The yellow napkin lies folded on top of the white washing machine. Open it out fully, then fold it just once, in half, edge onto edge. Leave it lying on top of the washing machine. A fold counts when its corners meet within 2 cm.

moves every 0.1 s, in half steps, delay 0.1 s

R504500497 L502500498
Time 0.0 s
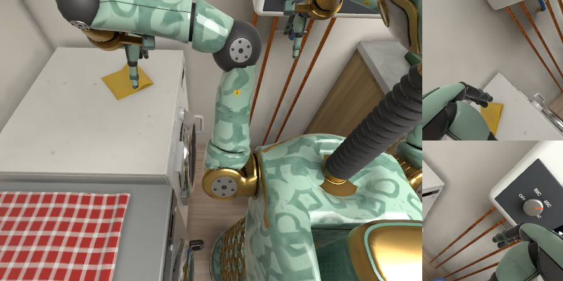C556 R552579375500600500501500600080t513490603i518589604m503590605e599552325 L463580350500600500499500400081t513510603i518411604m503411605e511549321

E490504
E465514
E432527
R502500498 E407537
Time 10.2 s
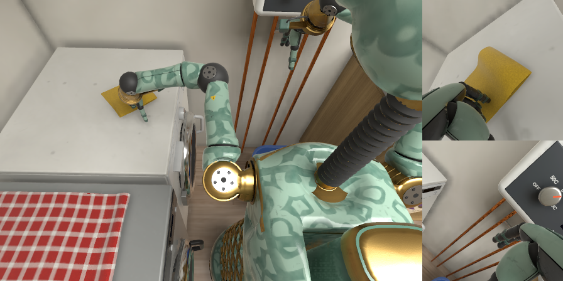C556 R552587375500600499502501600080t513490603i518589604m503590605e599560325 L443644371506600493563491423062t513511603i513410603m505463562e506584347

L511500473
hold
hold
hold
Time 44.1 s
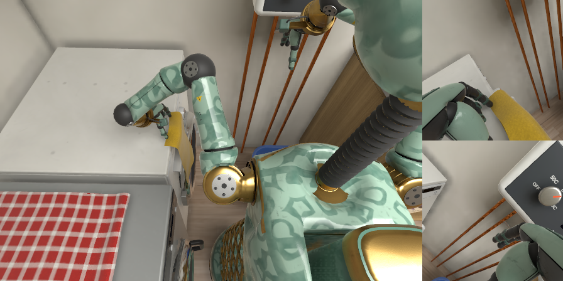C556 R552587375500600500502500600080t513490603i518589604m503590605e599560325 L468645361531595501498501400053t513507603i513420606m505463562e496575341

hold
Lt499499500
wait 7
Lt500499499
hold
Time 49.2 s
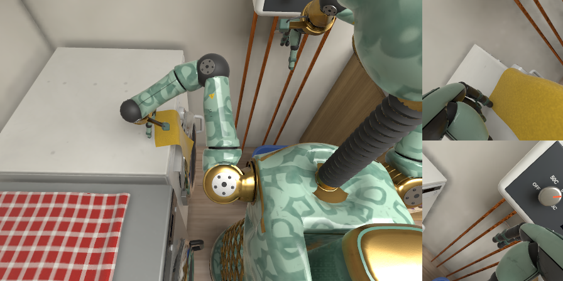C556 R552587375500600500501500600080t513490603i518589604m503590605e599560325 L453645362487599501498501400055t512509603i513419606m505463562e502577343

L477502498499500511500t501502500
Lt500501500i500503501
hold
hold
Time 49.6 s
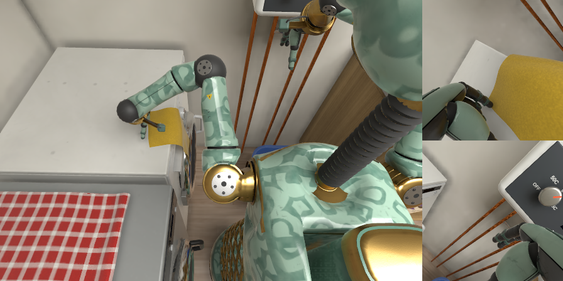C556 R552587375500600500502500600080t513490603i518589604m503590605e599560325 L450645362482598501498501400057t513511603i513420606m505463562e502578344

Li500502500
hold
Li501501500
hold
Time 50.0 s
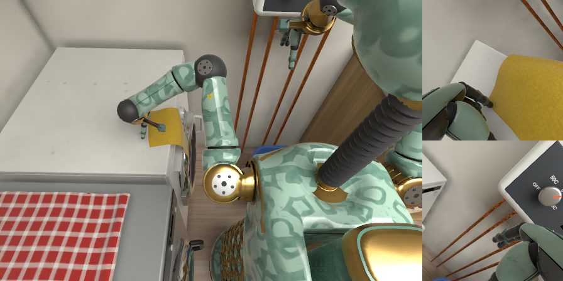C556 R552587375500600500502500600080t513490603i518589604m503590605e599560325 L450645362482598501498501400057t513510603i513420606m505463562e502578344

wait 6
Li501502501
hold
hold
hold
hold
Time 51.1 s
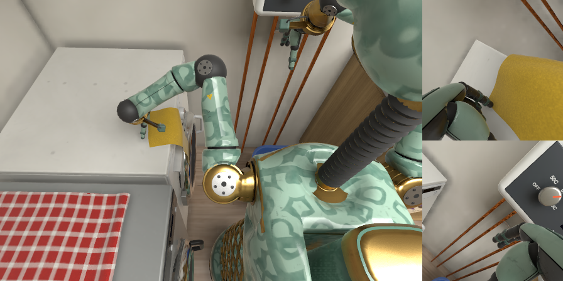C556 R552587375500600500502500600080t513490603i518589604m503590605e599560325 L450645362482598501498501400057t513510603i513420606m505463562e502578344

Li500501500
hold
Li501500500
hold
Li501499500
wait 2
L506500501489490499500
L508498504480482498500i500499499
L511498504482476499500
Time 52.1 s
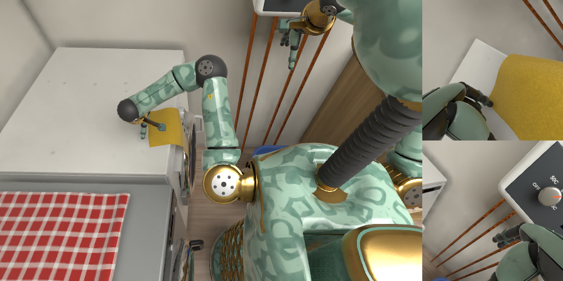C556 R552587375500600500502500600080t513490603i518589604m503590605e599560325 L450644362483598496503496400057t513510603i513419606m505463562e505578344

L510500502487472500500
L510500502492470499500i501499500
L511502501496468498500i501500501
L511502501496468498500i501501501
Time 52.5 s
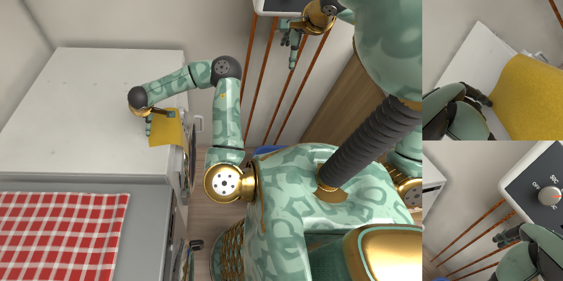C556 R552587375500600500502500600080t513490603i518589604m503590605e599560325 L452643363486598485524489403057t513510603i513419605m505463562e513580345

L511502501497468500500
L508506501501470502500i501502500
L509508498508474504500
L510510497515478509500i501501500
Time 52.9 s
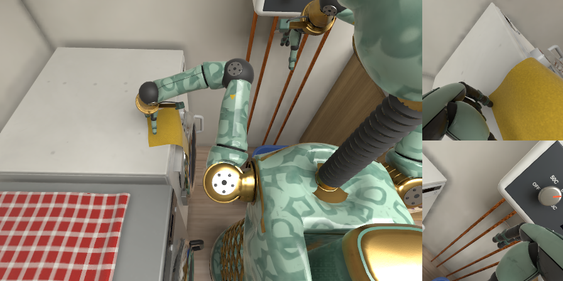C556 R552587375500600500502500600080t513490603i518589604m503590605e599560325 L454643363489598483545490411057t513510603i513419606m505463562e519582345

L509512495519482511500
L506508495511488507500i501502501
hold
L500504497500500500500
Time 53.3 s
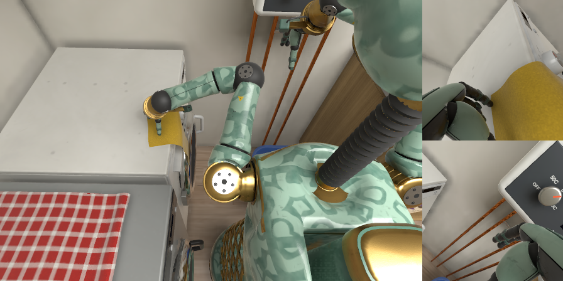C556 R552587375500600500502500600080t513490603i518589604m503590605e599560325 L455645363484598492555502416057t511510603i514419606m505463562e523583345

Lt502500500i500503500
Li500502500
hold
hold
Lt502499500i499502500
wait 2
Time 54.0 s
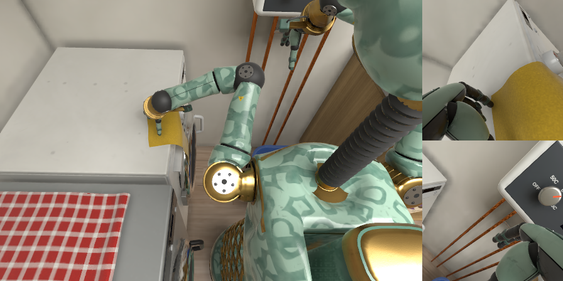C556 R552587375500600500502500600080t513490603i518589604m503590605e599560325 L455645363484598492554502416057t512511603i513421606m505463562e523583345

Lt502499501i500502501
hold
Lt502498501
Lt503498500
hold
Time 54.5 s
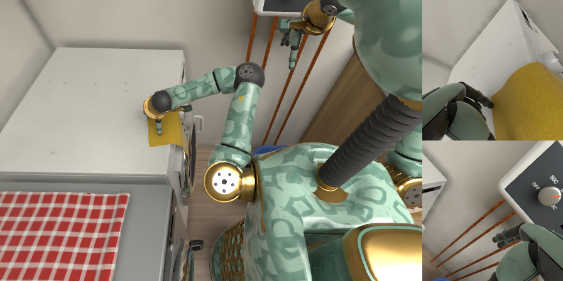C556 R552587375500600500502500600080t513490603i518589604m503590605e599560325 L455645363484598492554502416056t512511603i513421606m505463562e523583345

Li501501500
Lt502498501i501500500
Lt501497501
Lt501496501
Li500499500
Lt501496501
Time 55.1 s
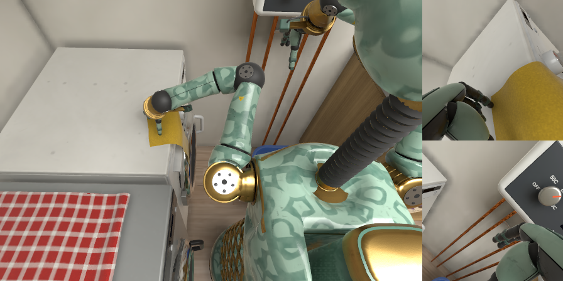C556 R552587375500600500502500600080t513490603i518589604m503590605e599560325 L455644363484598492555502416055t514509603i513420606m505463562e523583345

hold
Lt501496500
Lt501497500i501499500
hold
hold
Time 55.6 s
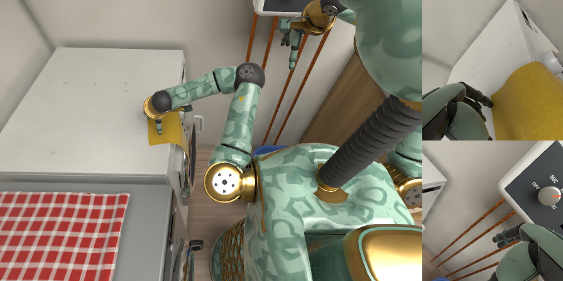C556 R552587375500600500502500600080t513490603i518589604m503590605e599560325 L455645363484598492555502416053t514507603i513419606m505463562e523583345

Lt500499500i500499499
L493504498i500498499
L472504497500506500500
L451504496500510500500i500499500
L441504497500512500500
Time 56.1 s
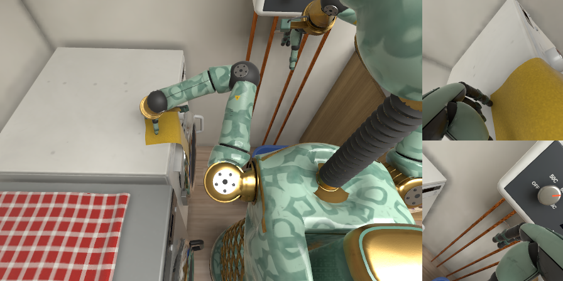C556 R553587376499600500502500600080t513490603i518589604m503590605e599560325 L450645363484598492551501414054t514507603i513418605m505463562e517583346

L438504496501512502500i500501501
L437504495500508503500i500502501
L437504495498504504500i500503500
L435504493499500506500t499499499i500502500
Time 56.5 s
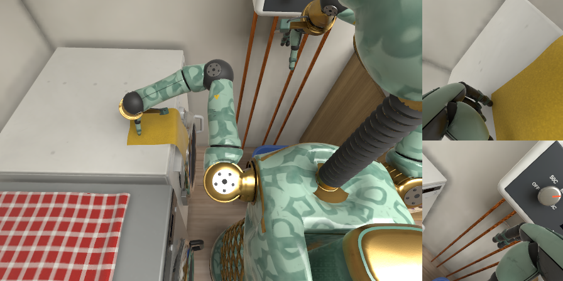C556 R552587375499600500501500600080t513490603i518589604m503590605e599560325 L437645363483598492546501411053t514507603i513419606m505463562e503584347

L434504494498498507500
L432504493496498508500t500499500
L434504492496498508500t501500500i500501500
L435504493498498507500
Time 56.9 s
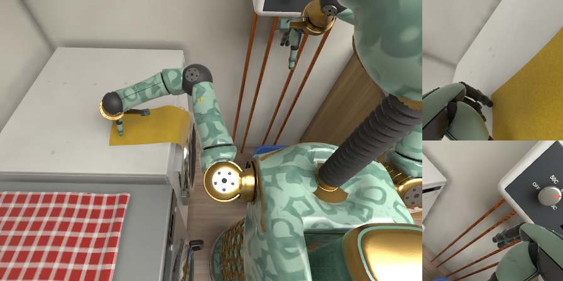C556 R552587375499600500501500600080t513490603i518589604m503590605e599560325 L422645362479597490547502412053t514506602i513419605m505463562e492586345

L435504493498498507500t501500500
L434504492498498507500t501500500i500501500
L432504493498498507500t502499500
L432504493496500508500i500502500
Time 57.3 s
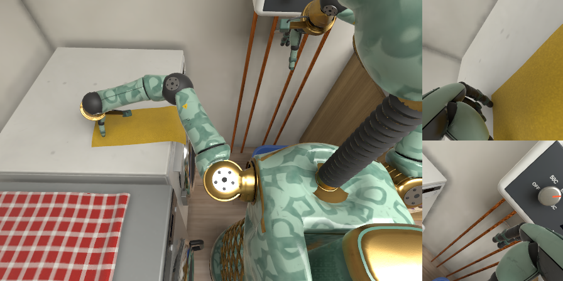C556 R552587375499600500501500600080t513490603i518589604m503590605e599560325 L408645361475596488548502413054t515508602i513420605m505463562e480591342

L442504493498500507500i500502501
L467504494i500502501
Li500502501
L499504498500500503500
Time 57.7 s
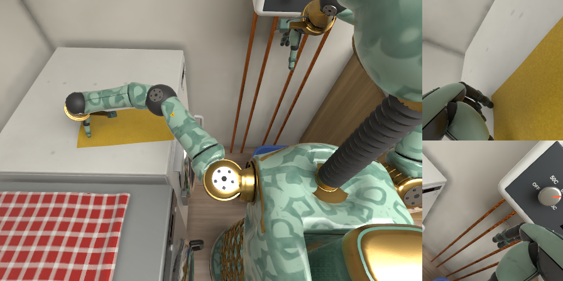C556 R552587375500600500501500600080t513490603i518589604m503590605e599560325 L400645360473595487548502413053t516507602i513421606m505463562e474594339

hold
Li501501500
Li501500500
Li501499500
hold
L500504497
Li501499500
hold
Li501498500
Li500498499
hold
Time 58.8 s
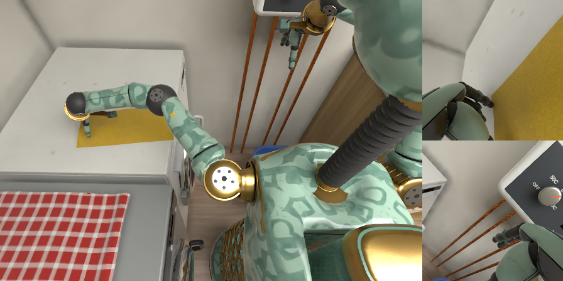C556 R552587375500600500502500600080t513490603i518589604m503590605e599560325 L400645360472595486549502413053t516507602i513420606m505463562e474594339

hold
L500504497500500500500
hold
hold
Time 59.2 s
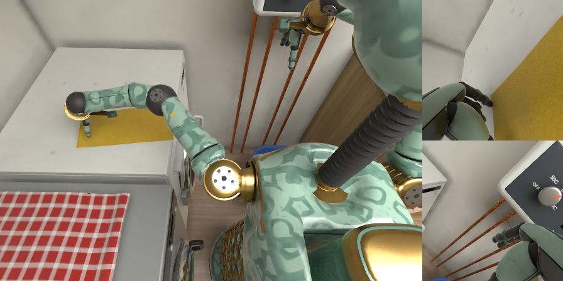C556 R552587375500600500502500600080t513490603i518589604m503590605e599560325 L400645360472595486549501413054t516507602i513419605m505463562e474594339

Li500501501
Li500502501
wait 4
Li501501500
hold
hold
hold
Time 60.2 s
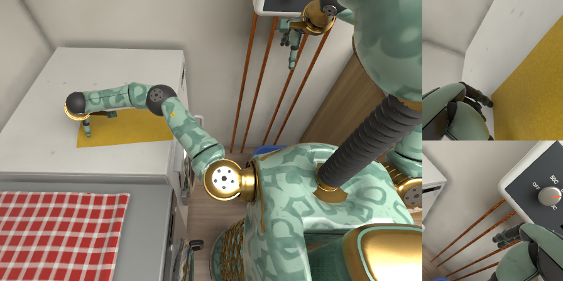C556 R552587375500600500502500600080t513490603i518589604m503590605e599560325 L400645360472595486549502413053t516507602i513420605m505463562e474594339

hold
hold
hold
Li500502500
hold
Li500502501
Li500502501
hold
hold
hold
hold
Li501501500
hold
Li501500500
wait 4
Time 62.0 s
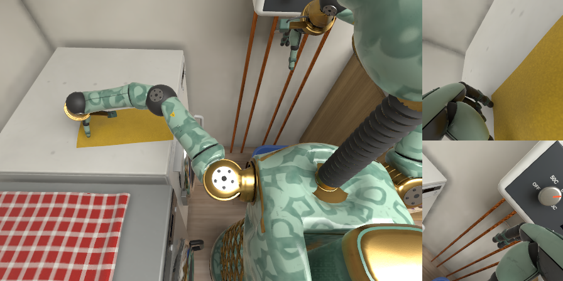C556 R552587375500600500502500600080t513490603i518589604m503590605e599560325 L400645360472595486549502413053t516507602i513420606m505463562e474594339

hold
L505486496
L510470497500504497500
L527474499502516493500t498502501i499495499
L546486496502526490500t497504501i499492498
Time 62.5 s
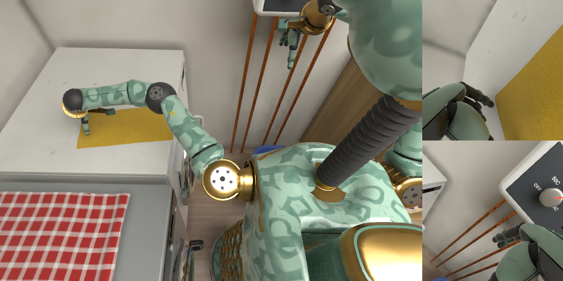C556 R551587376500600499502501600080t513490603i518589604m503590605e599560325 L402641361474596488544501410054t516507602i514419606m505463562e475591338

L554492497503528487500i499492498
L554496497501530486500
L554500497500530484500
L553502498500530484500t499500500
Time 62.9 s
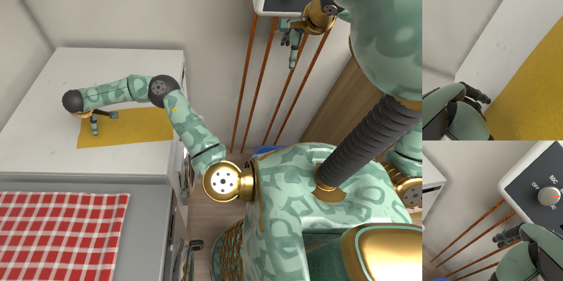C556 R552587375500600500502500600080t513490603i518589604m503590605e600560325 L414640361481598494523499403061t513511603i513411604m505463562e478586338

L553502498500530484500
L553500498501530486500
L554498497501530486500
L553498498501530486500
